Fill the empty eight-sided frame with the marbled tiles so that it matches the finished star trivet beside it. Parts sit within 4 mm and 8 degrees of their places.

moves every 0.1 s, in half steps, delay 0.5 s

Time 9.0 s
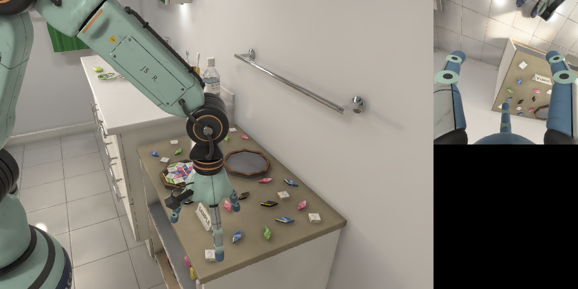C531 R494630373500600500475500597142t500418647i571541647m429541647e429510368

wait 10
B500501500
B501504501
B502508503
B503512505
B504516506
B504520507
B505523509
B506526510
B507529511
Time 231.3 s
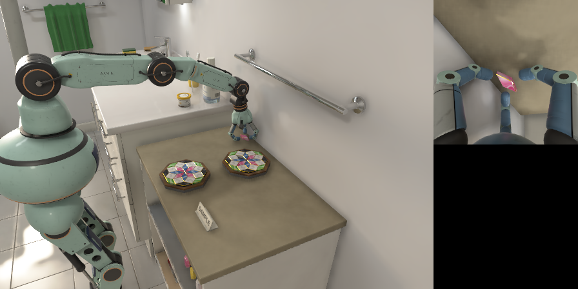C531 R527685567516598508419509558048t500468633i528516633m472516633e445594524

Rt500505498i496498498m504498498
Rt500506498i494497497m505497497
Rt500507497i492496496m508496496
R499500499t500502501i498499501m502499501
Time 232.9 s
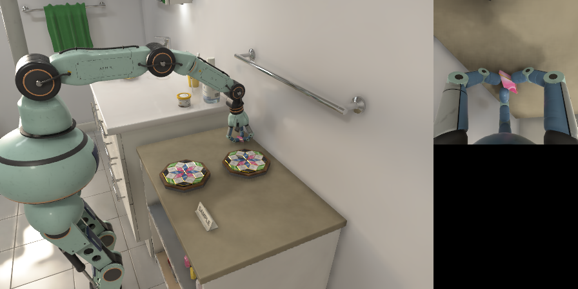C531 R523687565516598508419509558021t500483630i518509632m482507631e445582525

Ri493497496m506500498
Ri497499499m502500499
Rt500499500i501501500m499501500
Rt500497500i503502500m497502500
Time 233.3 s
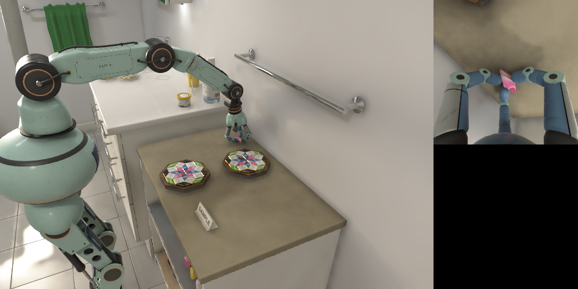C531 R521687565516598508419509558020t500483630i518509632m483506631e445580525

Rt500494500i505503500m495503500
Rt500487502i509506500m490507501
Rt500488502m492507501
Rt500492502i505504500
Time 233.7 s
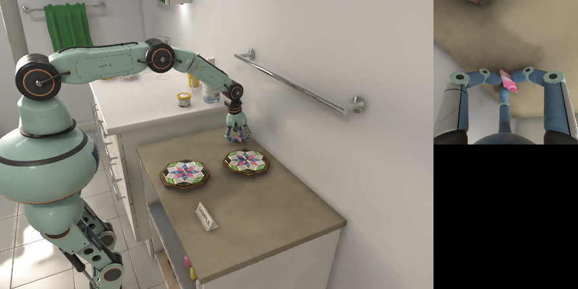C531 R521687565516598508419509558021t500483630i518508632m483506631e445580525

Rm498503501
R499500504497498506500t500499501
R498502509495496512500
R496504510494496513500i500501500
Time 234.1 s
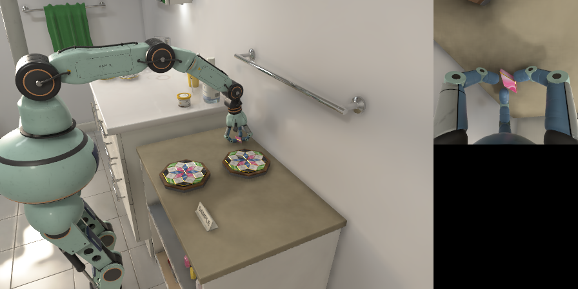C531 R521687565516598508419509558038t500474631i525513632m476511632e445580525

R496502507493498510500m500501500
R496500504496498507500
hold
hold
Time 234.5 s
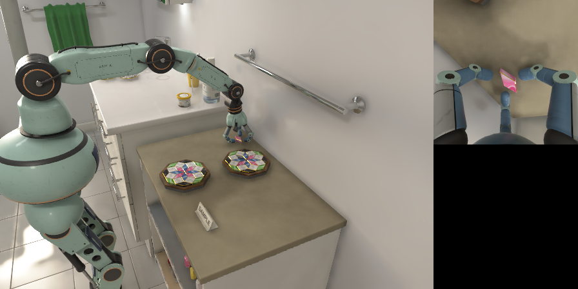C531 R521687565513599507418507557047t500468633i528515632m473515633e445585525

hold
R501502499500496500500
R500502497500494500500t500504499i496497500m504498499
R499502499500496500500
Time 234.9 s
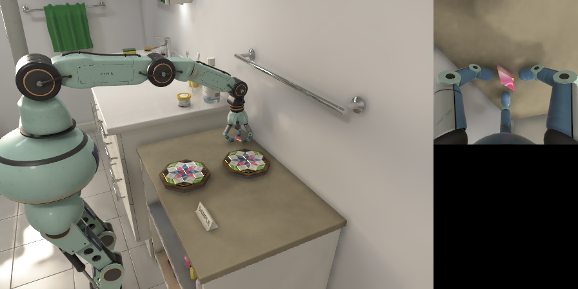C531 R520687567506600503416503555047t500468633i528516633m473516633e444595525

R500500500i496498500m504497500
Rt500506500i496498500m504497500
Ri496498500m504497500
Ri496498500m504497500
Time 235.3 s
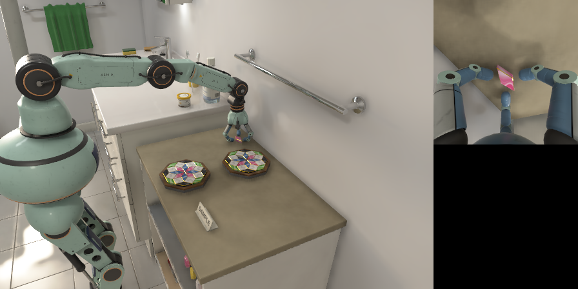C531 R520687566506600504415503553047t500469633i528516633m473516633e445595525

Rt500503500i496498500m504498500
Ri496498500m504498500
Rt500503500i496497500m504498500
Rt500503500i496497500m504498500
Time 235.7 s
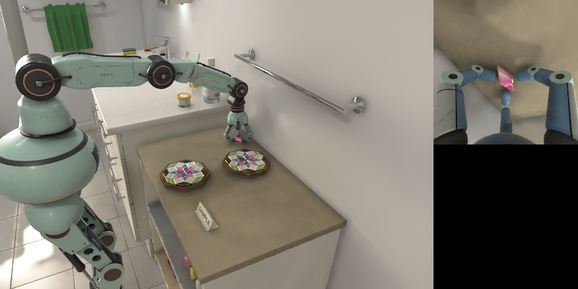C531 R520687566506600504415503552035t500475632i523513633m478513633e445595525

Rt500499500i499500500m501500500
R500500500t500501499i497498498m503498498
Rt500503497i494496495m506497495
Rt500505497i492495495m507496495
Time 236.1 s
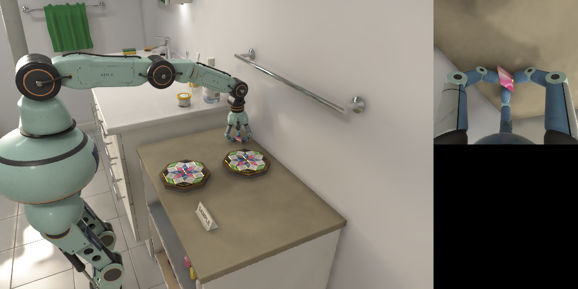C531 R520687566506600504415503552026t500479632i518511633m482510633e445595525

hold
R500498500m506498497
R500492500
R500484500
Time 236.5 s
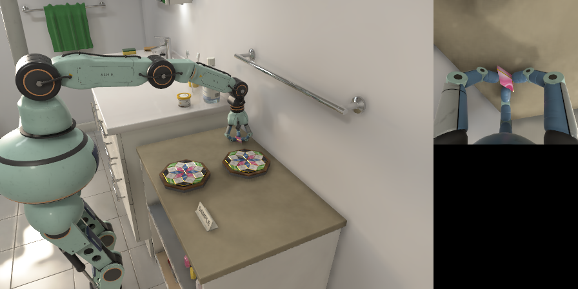C531 R520687566506600504415503552024t500479633i517510633m484509633e445595525

R500474494500498500500i492495495
R502468483500496500500
R501466457499492501500
R498470428497486503500
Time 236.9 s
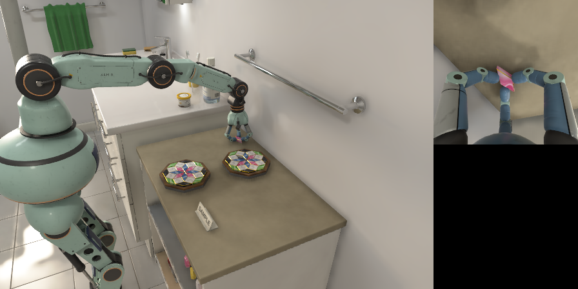C531 R520687566506600504415503552022t500479632i517510633m484507631e445594525

R502478399496480504500
R502490381497476506500m506500498
R502498375497476506500
R500502384496476504500
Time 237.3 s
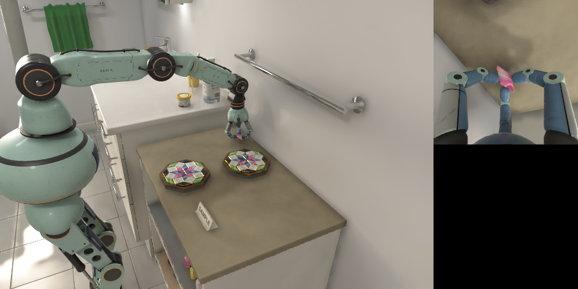C531 R520681564506600504414503550022t500479632i517510632m484507631e446582524

R498508407494480503500
R501512433496486502500
R501512463497494503500
R502508486
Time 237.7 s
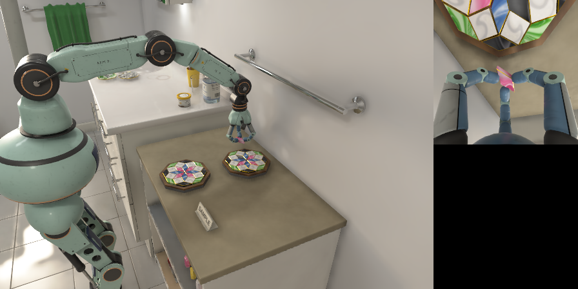C531 R521677541503600503407501536022t500479632i517510633m484507632e450568512

R501504496
Ri493494494m506501497
hold
hold
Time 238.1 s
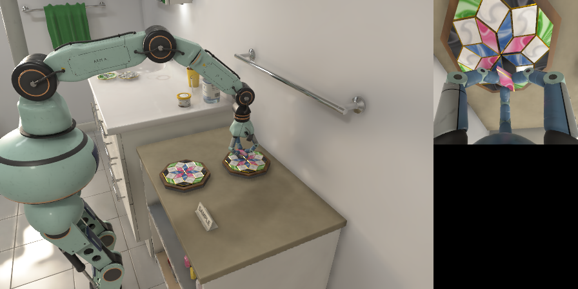C531 R521679522500600501403500523022t500479632i517510633m485507632e452567504

R499502501500502500500
R497504500500506500500
R497506500
R499506499
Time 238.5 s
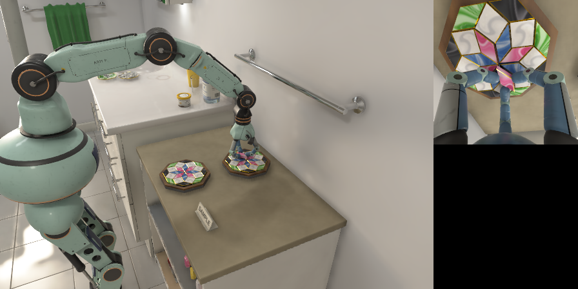C531 R521680521500600500403500523022t500479632i518510632m485508632e452567504

R499506501m504501499
R500504503
R499504501
R496502502
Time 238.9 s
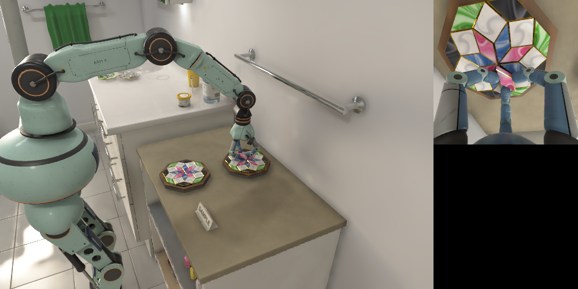C531 R521681521500600500403500526022t500480632i518509632m486508631e452568504

hold
R497500503
hold
hold
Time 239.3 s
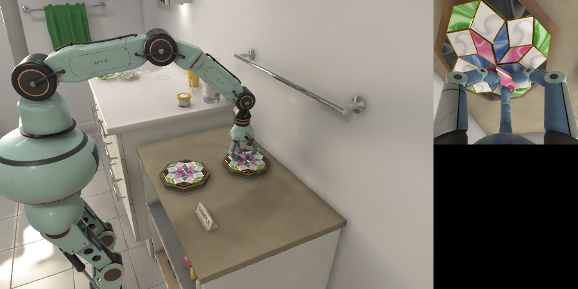C531 R521682522500600500403500526022t500479632i518509632m486508631e452568504

hold
Rt500502498i495497497m502500499
R501498499t500500499i499500500m501500500
Rt500498500i502501500m498501500
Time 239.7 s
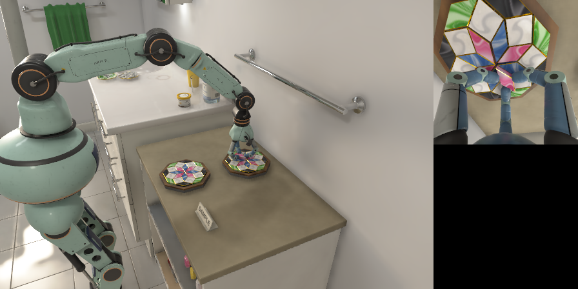C531 R520682522500600500403500526022t500479632i518509632m486508632e452568505

R500498500t500496500i504502500m496502500
R500492500
R500482500i501501500m496503500
R501470493
R502458486t500495501i504503501m493504501
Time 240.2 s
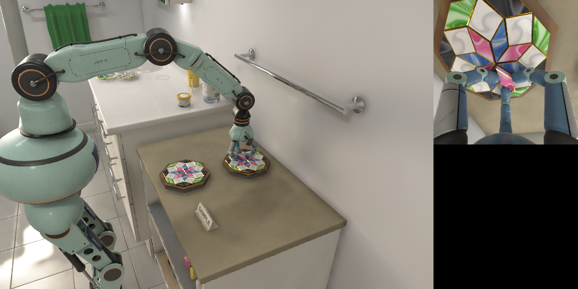C531 R520682522500600500403500526024t500479632i519510632m485508632e452568505

R500448479t500491505i514509511m484509511
R500442473t500481513i524515515m475514515
R505436467t500470512i529517511m471517511
R510434466t500464508i531518504m468518504
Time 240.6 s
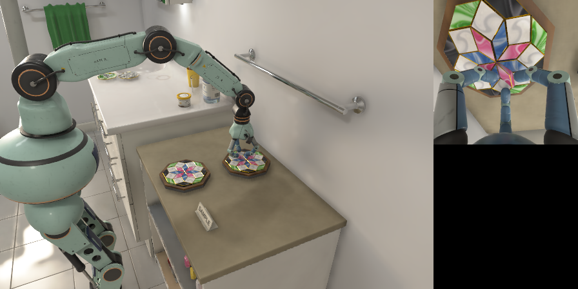C531 R520678521500600500403500526031t500475632i521511632m481511632e451565504

R509434463t500463503i527516501m473516501
R507436463
R501442466t500489499i508505499
R497454473t500497499
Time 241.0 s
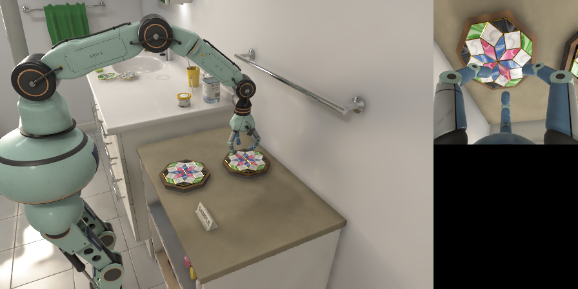C531 R521665516500600500403500526081t500455644i544525646m457525646e449555501

R498468482
R499480486
R497492492
R497496497
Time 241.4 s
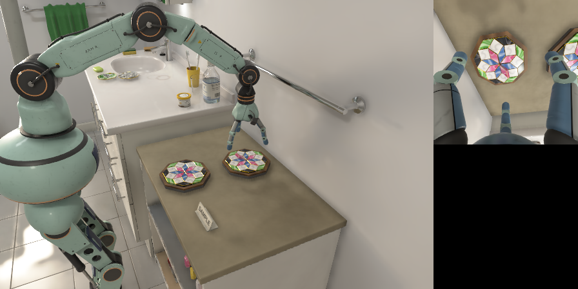C531 R522651508500600500403500526142t500419647i571541647m429541647e447546496

hold
hold
hold
R499508499496504499500
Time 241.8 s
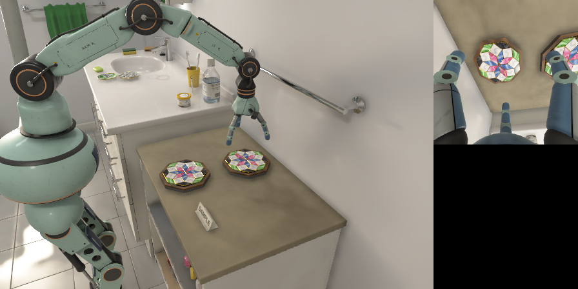C531 R521646504500600500403500526142t500417646i571541647m429541647e445542494

R496516496493508499500
R494528495491510498500
R493538493491510498500
R493548493493508499500
R492558490493508499500
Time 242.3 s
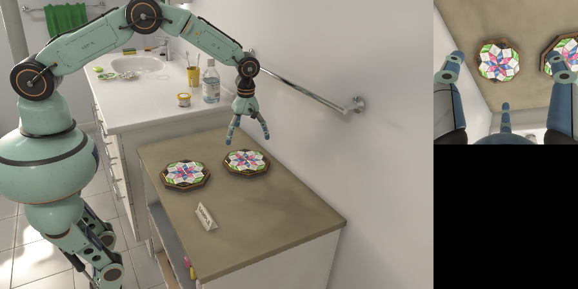C531 R521646504500600500404500527142t500417646i571541647m429541647e445542494

R494558492491510498500
R493554493491510498500
R496548496491508498500
R497542497493508499500
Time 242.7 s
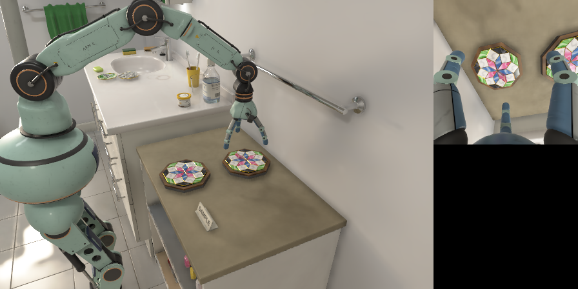C531 R520653503501600494406503533142t500417646i571541647m429541647e447545496

R499530499
R499518499
R499510499
hold
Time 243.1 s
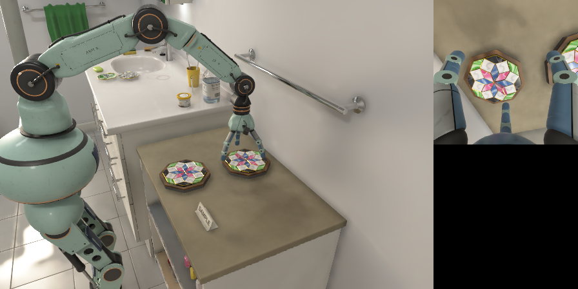C531 R518665501501599487408506540142t500418646i571541647m429541647e449552498

R499502501
hold
R500500500
hold
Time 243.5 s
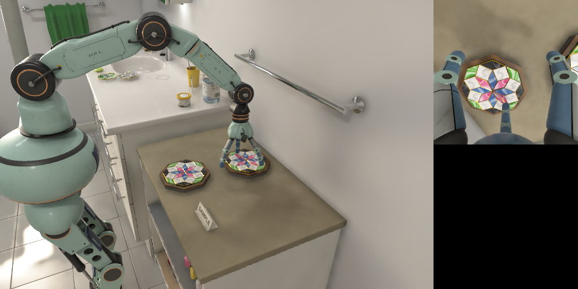C531 R518671500501599485410508542142t500418646i571541647m429541647e450555498

hold
R500506500
R501512499
R503510500
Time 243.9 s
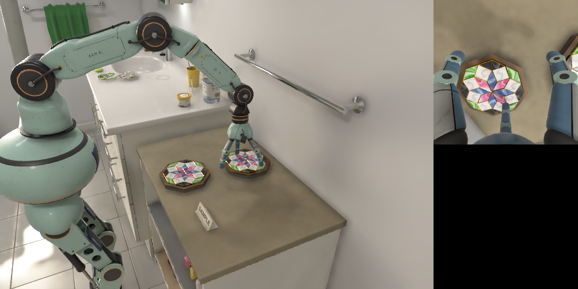C531 R518672501501599485410508542142t500418646i571541647m429541647e450555498

R503506503
R503506503
R504508501
R504508501
R501506501
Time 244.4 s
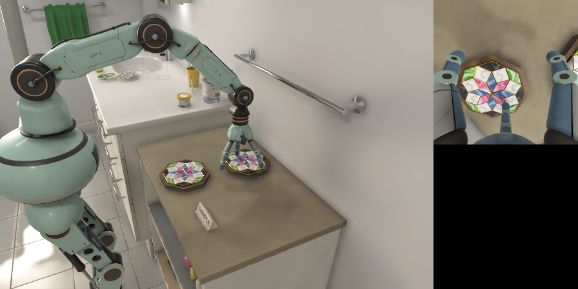C531 R518673500501599485410507542142t500418646i571541647m429541647e451557498

R501504501
hold
R500502500
hold
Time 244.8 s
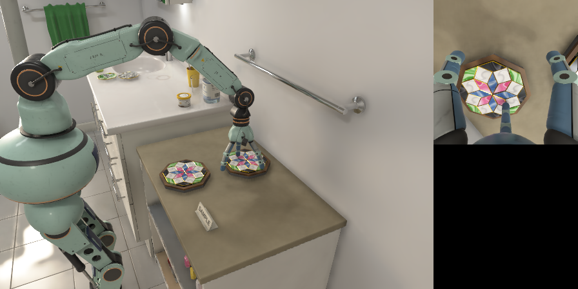C531 R519675501501599485410507542142t500418646i571541647m429541647e451559498

hold
R500494500
R501486499503500500500m499500499
R501474499506500500500
R500464500507500501500
R500454503506500503500
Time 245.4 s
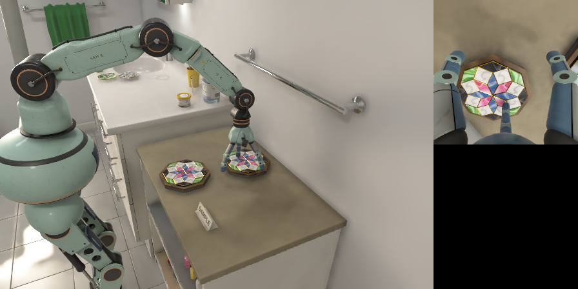C531 R519676501501599485410507542142t500418646i571541647m429541647e451559499

R500450506504500501500
R499446507506500500500
R499446507507500501500
R502448504507500501500
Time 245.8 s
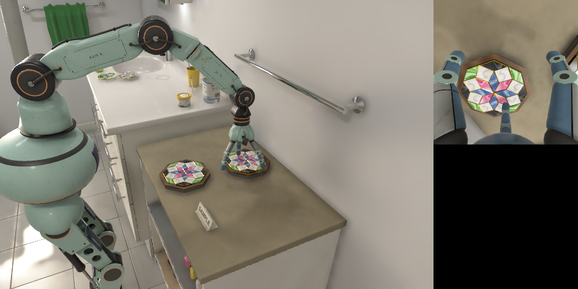C531 R519671501501599488410506542142t500418646i571541647m429541646e450555497

R503450503506500503500
R502452504506500503500
R500460506506500500500
R500472503506500500500
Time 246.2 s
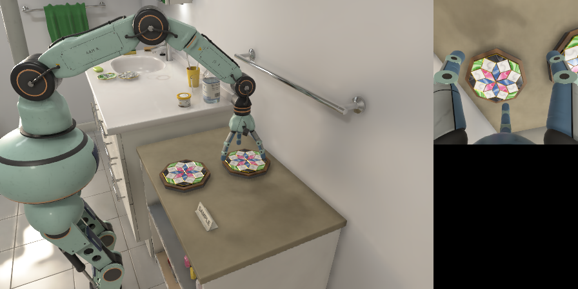C531 R519660502501600492410504543142t500418646i571541647m429541646e447547496

R500482500504500501500
R501492499504500501500
hold
R500498500
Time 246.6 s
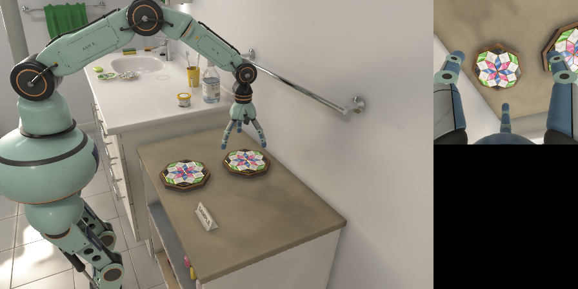C531 R519649503500600497410501543142t500418646i571541647m428541646e445541495

hold
hold
hold
hold
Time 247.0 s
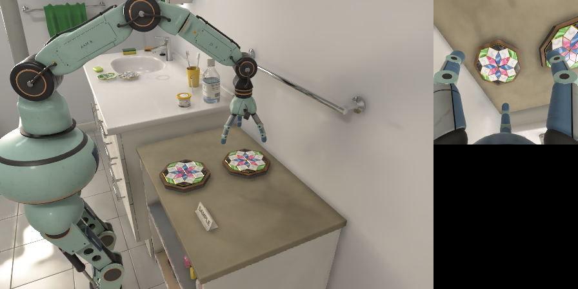C531 R520646504500600500409500542142t500418646i571541647m428541646e444540494

hold
hold
hold
hold
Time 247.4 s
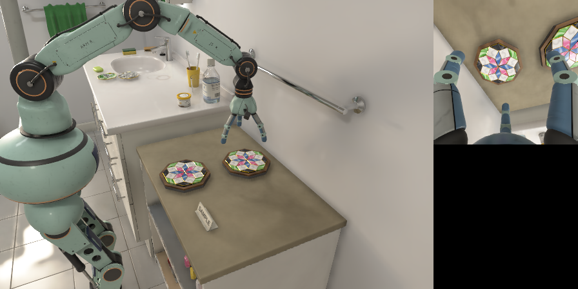C531 R519646504500600500409500542142t500418646i571541647m428541646e444540494

hold
hold
hold
hold
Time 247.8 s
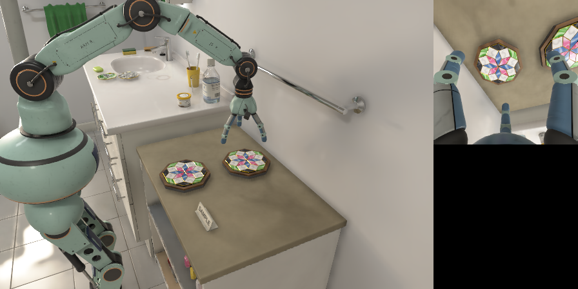C531 R519646504500600500409500542142t500418646i571541647m428541646e444540494

hold
hold
hold
hold
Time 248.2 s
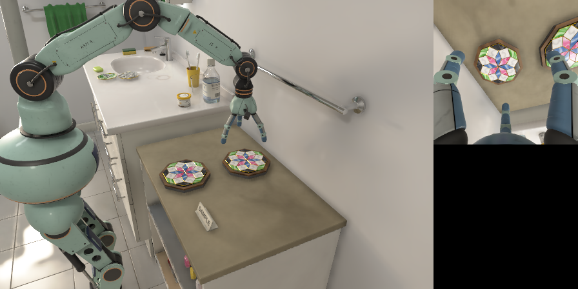C531 R519646504500600500409500542142t500418646i571541647m428541646e444540494

done
